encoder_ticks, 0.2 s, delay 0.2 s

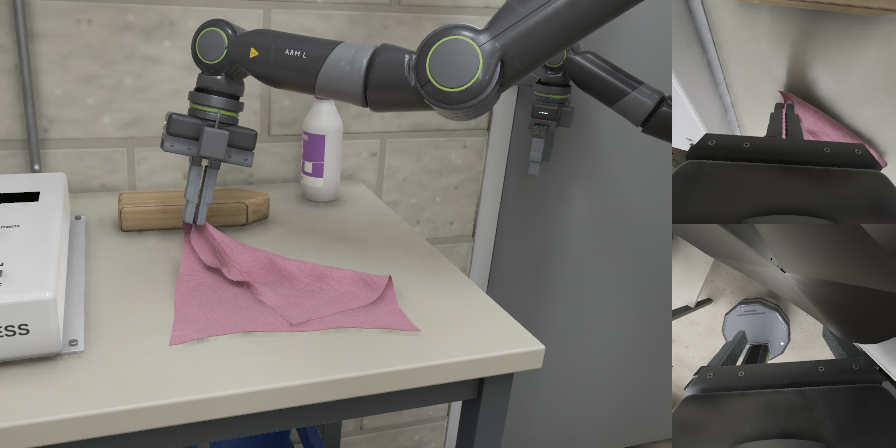R joints -8 -3 122 -3 -114 -3, 325 -234 855, 0 0 -100, 0 -100 0, 110. L joints 42 24 49 6 -89 -52, 638 440 889, 4 27 -96, -71 -66 -22, 4. Torso joints 811. Camera 129 1100 1207, 40 -84 -37, -89 -44 6
1956,2019,3440,2017,746,2008,110,2526,2316,2611,2111,1032,1461,4,811

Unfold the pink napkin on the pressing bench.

1955,2019,3441,2017,746,2008,110,2587,2281,2449,2073,1125,1471,7,811
